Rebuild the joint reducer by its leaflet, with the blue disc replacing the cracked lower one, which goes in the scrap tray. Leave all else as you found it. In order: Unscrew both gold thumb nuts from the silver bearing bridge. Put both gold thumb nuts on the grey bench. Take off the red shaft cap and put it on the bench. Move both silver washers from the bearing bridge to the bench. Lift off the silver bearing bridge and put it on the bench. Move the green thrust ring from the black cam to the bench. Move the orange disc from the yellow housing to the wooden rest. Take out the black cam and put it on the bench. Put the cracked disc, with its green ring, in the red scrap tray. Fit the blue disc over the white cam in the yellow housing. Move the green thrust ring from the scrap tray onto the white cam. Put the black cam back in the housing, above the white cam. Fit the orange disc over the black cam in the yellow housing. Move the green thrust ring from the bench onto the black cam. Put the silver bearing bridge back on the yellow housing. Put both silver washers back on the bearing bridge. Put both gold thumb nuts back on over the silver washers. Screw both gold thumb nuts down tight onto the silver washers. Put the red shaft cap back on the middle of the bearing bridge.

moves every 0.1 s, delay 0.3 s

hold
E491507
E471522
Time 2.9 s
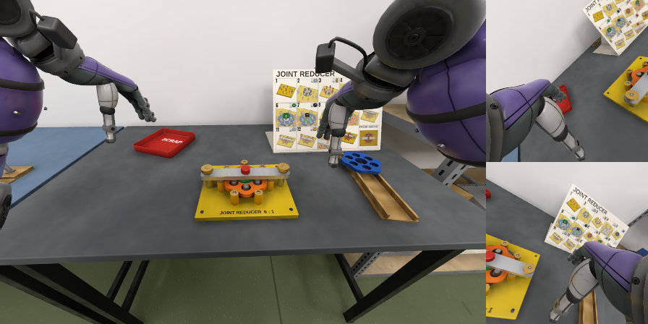C535 R546542325500600500521500598096t515488623i521606624m504606625r487607622e594539272 L439537335500600500479500402096t515512623i521394624m504394625r487393622e399548283 E513535

E452537
E447541
E462529
hold
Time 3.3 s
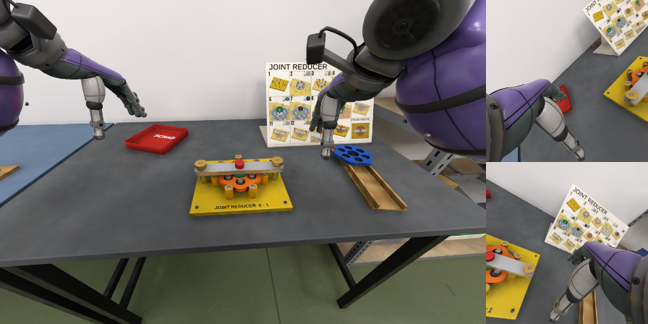C539 R537541329500600500512500599096t515488623i521606624m504606625r487607622e590537281 L429535329500600500488500401096t515512623i521394624m504394625r487393622e394546274 E508539

hold
hold
hold
hold
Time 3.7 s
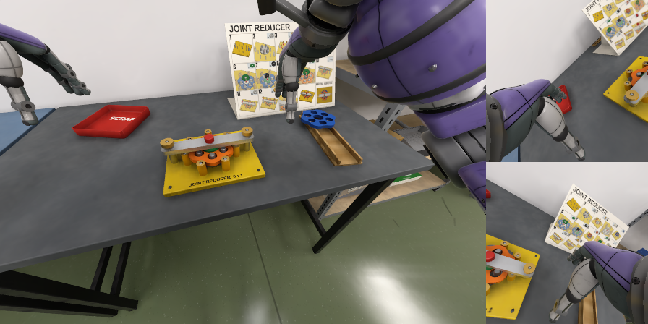C545 R523539333500600500499500600096t515488623i521606624m504606625r487607622e582535293 L416533320500600500501500400096t515512623i521394624m504394625r487393622e389544261 E500545

hold
R500499500 L500499500
R500494500e500495499 L500495500e500495499
R500487499e499488498 L500487499e500487498
R500479499e499481497 L500479499e500479497
R500475499501500500500e497478498 L500475499501500500500e501475499
R500471500e496477499 L500472500e502474501
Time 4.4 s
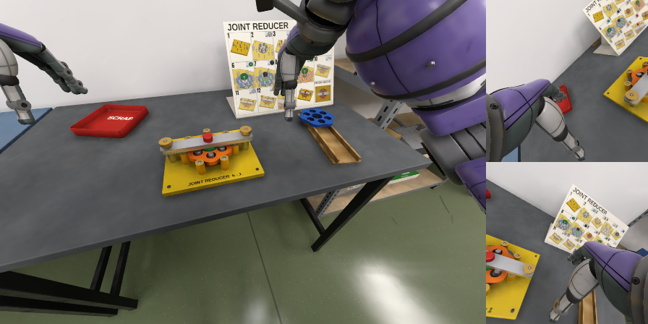C545 R523538334500600500499500600096t515488623i521606624m504606625r487607622e582534293 L416533320500600500501500400096t515512623i521394624m504394625r487393622e389543260 E500545

R500476500e496479499 L500476500e502477501
R500480501e498481498 L500480500e501480500
R500483500e498484498 L500483500e501482499
R500483500e498484498 L500483501e501482499
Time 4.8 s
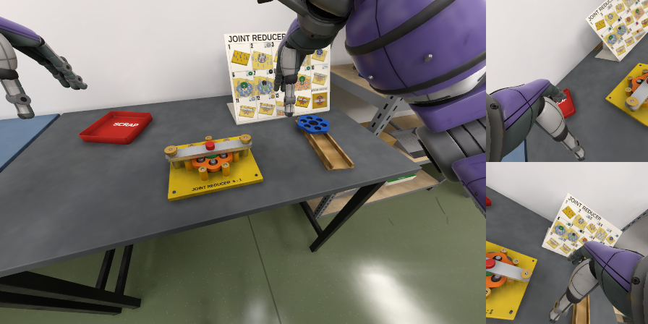C545 R523535335500600501499499600096t515488623i521606624m504606625r487607622e580533294 L416530322500600501501501400096t515512623i521394624m504394625r487393622e390541263 E500545

R500482500e498483498 L500482501e501481499
R500483501e498484498 L500483500e501482499
R500486501499500500500e499486497 L500486500e501484498
R500493500e500490497 L500492501499500500500e500488496
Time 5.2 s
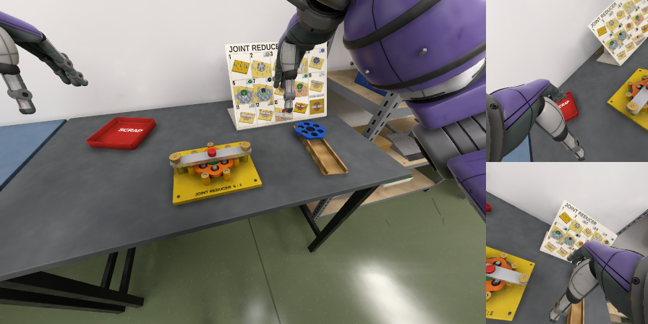C545 R523535337500600501499499600096t515488623i521606624m504606625r487607622e580533295 L416530324500600501501501400096t515512623i521394624m504394625r487393622e390540264 E500545

R500499500 L500498501e501495499
Le500500499
hold
hold
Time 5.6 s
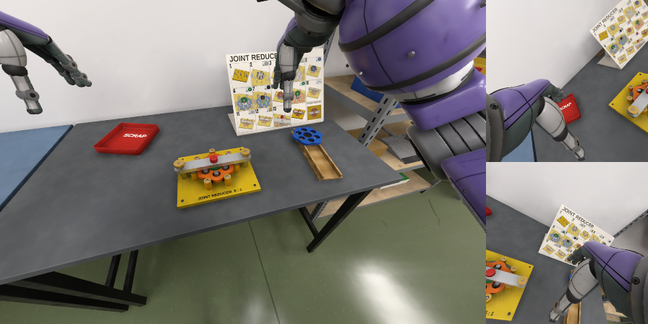C545 R523538339500600500498500600096t515488623i521606624m504606625r487607622e579536296 L416532325500600500501500400096t515512623i521394624m504394625r487393622e390543264 E500545

R500499500
B502498505
B507494518
B514488536
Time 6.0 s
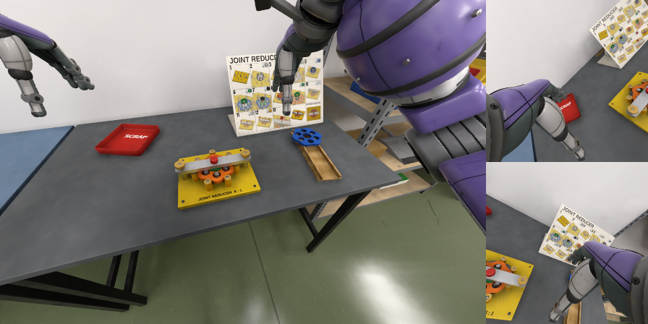C545 R523538339500600500499500600096t515488623i521606624m504606625r487607622e580537295 L416532325500600500501500400096t515512623i521394624m504394625r487393622e390543264 E500545

B520484551
B523481559
B524481560
B521483554
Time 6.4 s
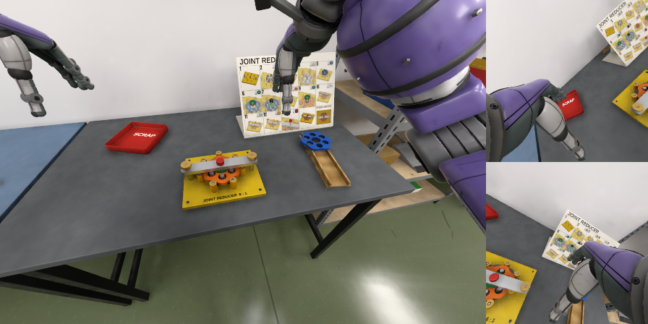C545 R523538339500600500499500600096t515488623i521606624m504606625r487607622e580536293 L416532325500600500501500400096t515512623i521394624m504394625r487393622e391543266 E500545

B515487540
B508493521
hold
hold
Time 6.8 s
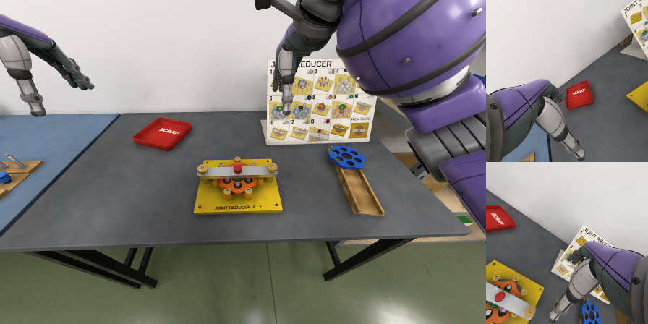C545 R523538339500600500499500600096t515488623i521606624m504606625r487607622e579536295 L416532325500600500501500400096t515512623i521394624m504394625r487393622e390543264 E500545

hold
hold
hold
hold
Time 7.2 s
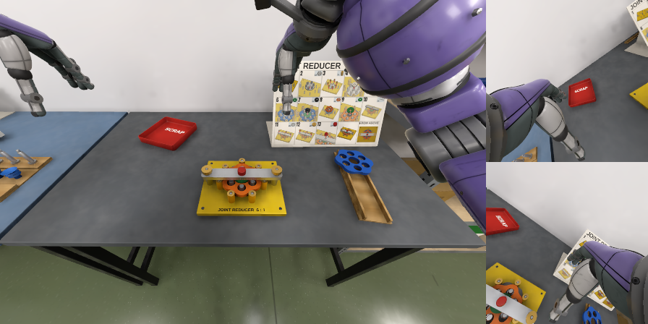C545 R523538339500600500499500600096t515488623i521606624m504606625r487607622e580536296 L416532325500600500501500400096t515512623i521394624m504394625r487393622e391543264 E500545

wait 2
Li501500500r500511501
Li502500500m501500500r500542494
Li502500500m502500500r502564467
Lr503552448
Lr503524455
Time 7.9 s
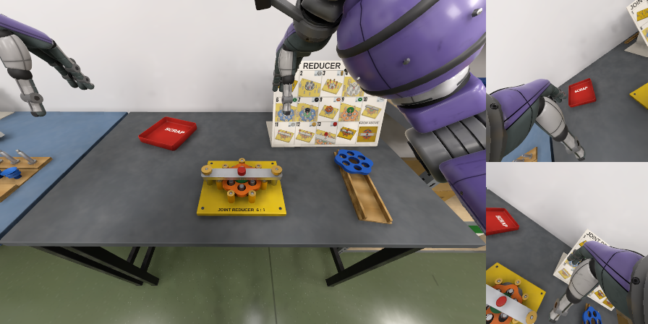C545 R523538339500600500499500600096t515488623i521606624m504606625r487607622e579536296 L416532325500600500501500400096t515512623i522394624m504394625r487400622e390543264 E500545

Lr501503476
Lr500500492
Lr500500496
Lr500500498
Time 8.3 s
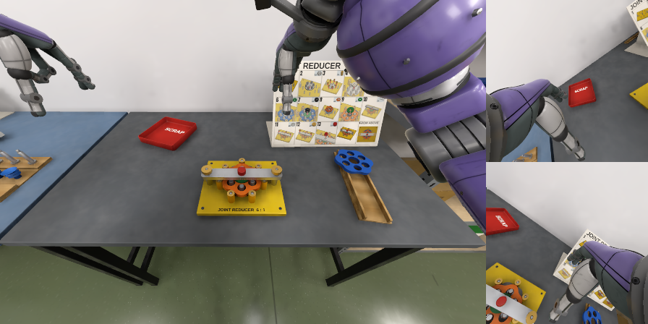C545 R523538339500600500499500600096t515488623i521606624m504606625r487607622e579536296 L416532325500600500501500400096t515512623i523394624m506394625r490460572e390543264 E500545

Ri501500500r500489501
Ri502500500m501500500r500458494
Rm502500500r502436467
Ri502500500r503449447
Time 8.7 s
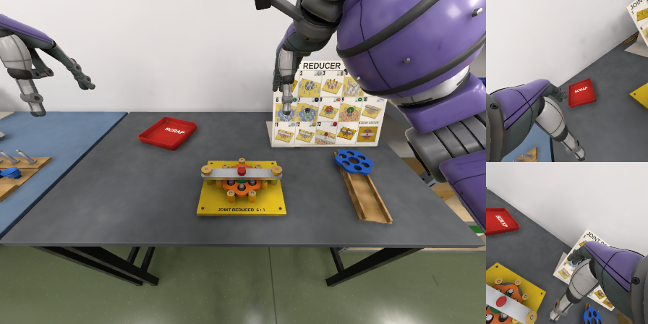C545 R523538339500600500499500600096t515488623i521606624m504606625r487604622e579536296 L416532325500600500501500400096t515512623i523394624m506394625r490460566e390543264 E500545

Rr502477457
Rr501496479
Rr500499493
Ri500498501r500500495
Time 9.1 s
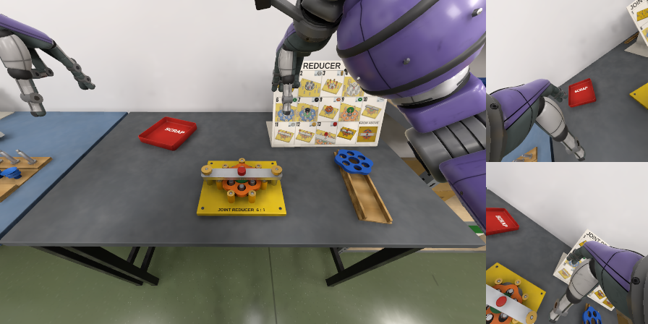C545 R523538339500600500499500600096t515488623i524605624m506606625r490540572e579536296 L416532325500600500501500400096t515512623i523394624m506394625r490460566e390543264 E500545

R500503499500499500500t500506501i500491501m500494500r500501496
R501507496500497500500t500511501i500486501m500488500e509502496
R503516492500494500500t500511501i500488500m500488500e519503491
R505525488500491500500t500513500i500490499m500488500e528505486
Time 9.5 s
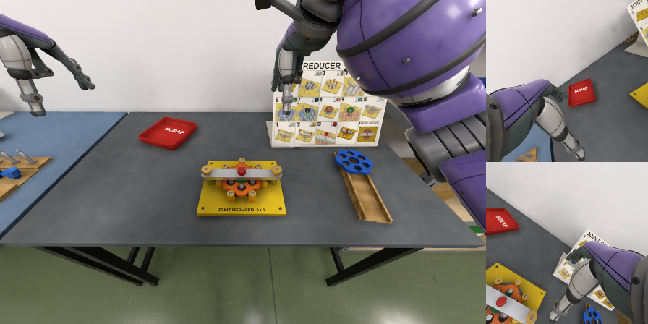C545 R523539339500600500498500600096t515489623i524602625m506605625r490540567e580537295 L416532325500600500501500400096t515512623i523394624m506394625r490460566e390543264 E500545

R506533484500488500500t500513500i500489500m500488500e536505480
R507539482500486500500t500513500i500488500m500488500e535509477
R507538482500486501500t500513500i500488500m500488500e529516477
R505535483499487501500t500510500i500495500m500490500
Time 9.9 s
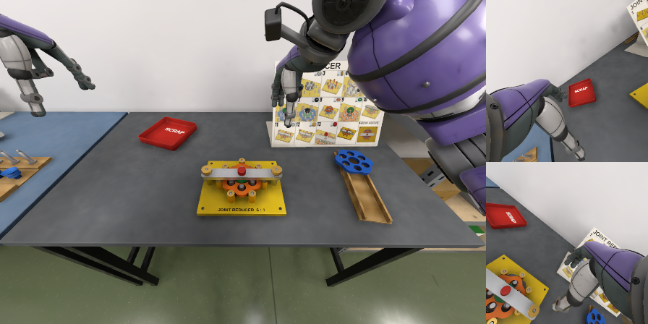C545 R525549334501600501485499599067t515505624i524586625m506589625r490540566e591538290 L416532325500600500501500400096t515512623i523394624m506394625r490460566e390543264 E500545

R504526488499490500500t500503500i500496500m500495500
R503518493500494500500t500502500m500497500
R502510497500497500500t500503500i500497500m500498500
Rt501518497i499491499m500491498r500500497
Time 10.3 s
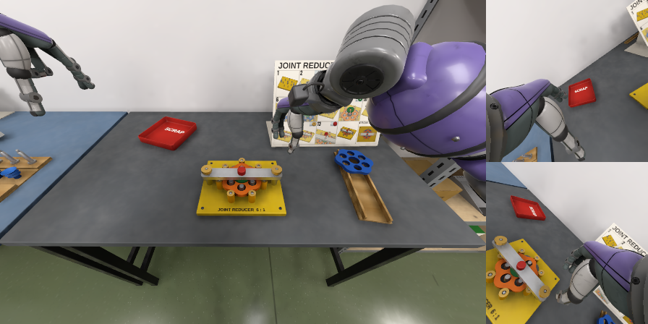C545 R527563327500600500467500594043t515518624i524576625m506576625r490540566e601545281 L416532325500600500501500400096t515512623i523394624m506394625r490460566e390543264 E500545

R500500500t500503500i500498500m500498500r500500499
Rt500497500i500502500m501501500r500500501
Rr500500502
Rr500500501
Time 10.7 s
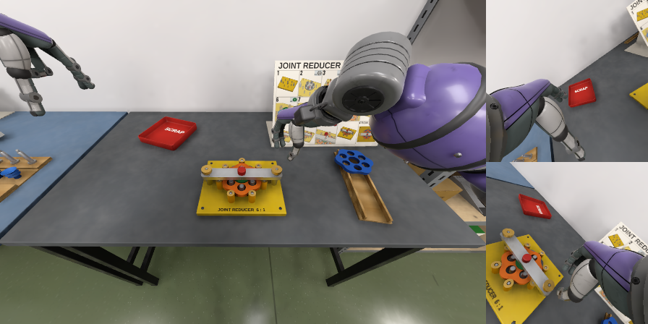C545 R528566326500600500464500593027t516528623i523569625m506570624r490540564e602546280 L416532325500600500501500400096t515512623i523394624m506394625r490460566e390543264 E500545

Rm500501500
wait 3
L503500501
L508501504501501501500e501497502
L516501507502502501500e501496502
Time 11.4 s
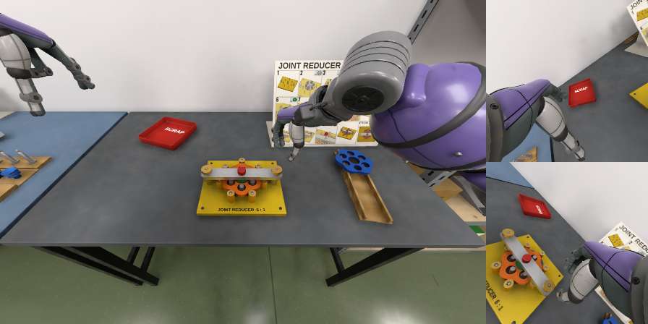C545 R528566326500600500465500594040t515519624i524574625m507574625r490540566e602546280 L416532325500600500501500400096t515512623i523394624m506394625r490460566e390543264 E500545

L524502510503504501500e502494504
L533504512503505501500e503492506
L539507512503506502500e504490508
L544508511504507501500e505489508
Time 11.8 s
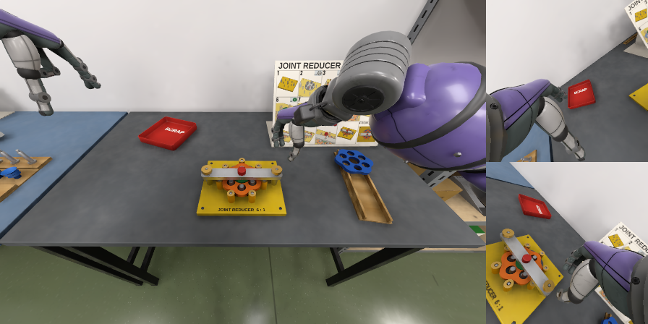C545 R528566326500600500465500594040t515519624i524574625m507574625r490540566e602546280 L421533328499600502499502400096t515512623i523394624m506394625r490460566e391542266 E500545

L548512509503507501500e505488508
L550516506503508500500e504486507
L550521502502509500500e503487506
L548524497500509499500e504487506
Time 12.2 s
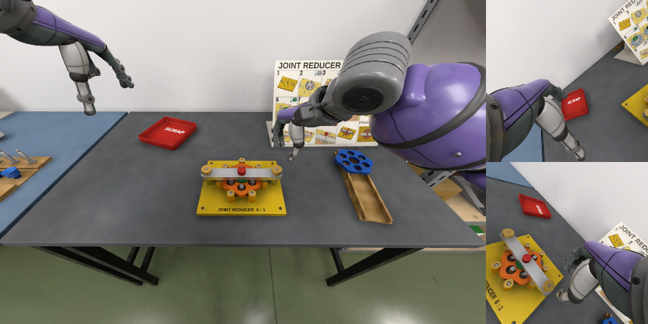C545 R528566326500600500465500594040t515519624i524574625m507574625r490540566e602546280 L441537334496600507489506401096t515512623i523394624m506394625r490460566e393537270 E500545

L543525493499508499500e504486505
L538528491498507499500e505486505
L532528489497506498500e503488503
L525525488496505498500e501487501
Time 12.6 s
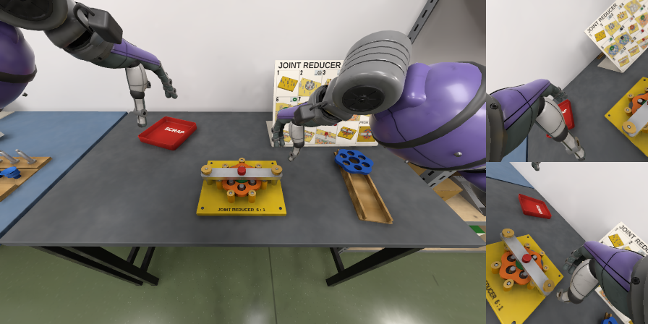C545 R528565326500600500465500594040t515519624i524574625m507574625r490540566e602546280 L459545334497600508478507403096t515512623i523394624m506394625r490460566e396530273 E500545

L520524487496504498500e502488501
L514519489497503499500e500492500
L509514492497502499500e500495500
L505508495e500497500
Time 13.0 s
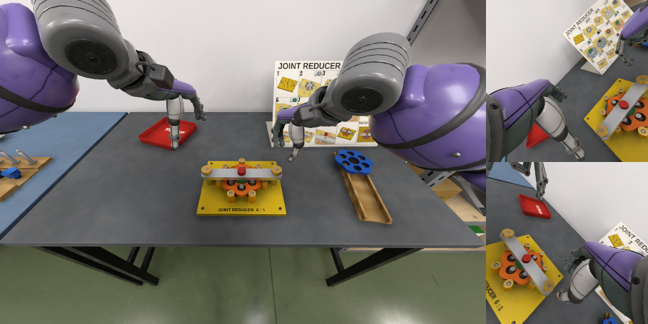C545 R528566326500600500465500594040t515519624i524574625m507574625r490540566e602546280 L472556329499600503470503405096t515512623i523394624m506394625r490460566e397525274 E500545

L502504498e500499500
L501501499500501500500e500500500
hold
hold
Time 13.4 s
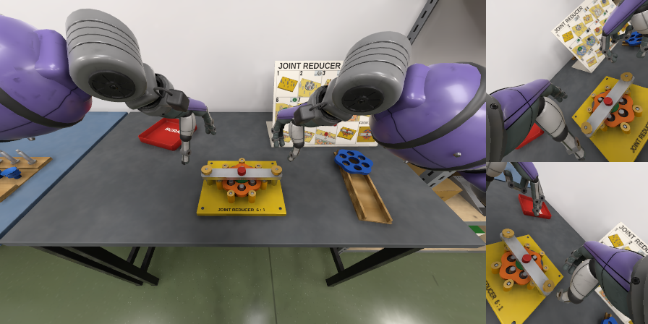C545 R528566326500600500465500594040t515519624i524574625m507574625r490540566e602546280 L475562326500600500468500405096t515512623i523394624m506394625r490460566e397523274 E500545

R498507500 L500508500t500499500i501503501m500501500
R497514500 L501517500t500494501i501510501m500507500
R497516499 L501522499t500488501i500515501m500512500
R497516499 L501523499t500486501i500512500m500512500
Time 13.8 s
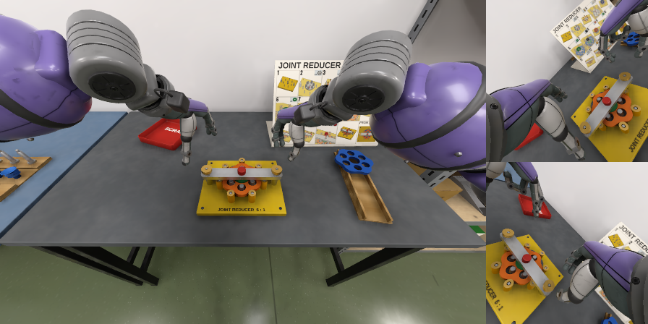C545 R527566326500600500465500594040t515519624i524574625m507574625r490540566e602547280 L476562325500600500467500406096t515512623i523394624m506394625r490460566e397524274 E500545

R496516499 L501522499t500488500i500511500m500512500
R496515499500504501500 L501521500500504500500t500489500i500511500m500512500
R497509500500521501500 L500513500500521500500t500487500i500512500m500512500e492504491
R498503500499538500500 L499505500500539500500t500487500i500511500m500512500e489500487
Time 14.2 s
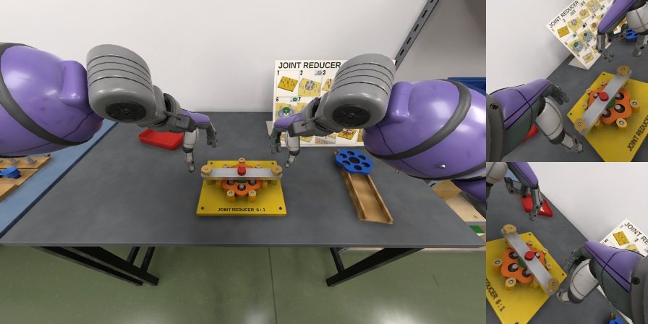C545 R526573326500600500465500594040t515519624i524574625m507574625r490540566e602551279 L476572325500600500467500406073t515497624i524411625m506408625r490460566e397529274 E500545

R498499500500546499500e469490527 L499499501500546500500t500490500i500505500m500507500
R499500500500547499500e471477528 L499499501500546499500t500497500i500503500m500505500
R500500501500547500500e473456527 L500498501500547499500t500498500m500503500
R500500501500547500500e472438524 L501499501500547499500t500493499i500506499m500505499r500500499
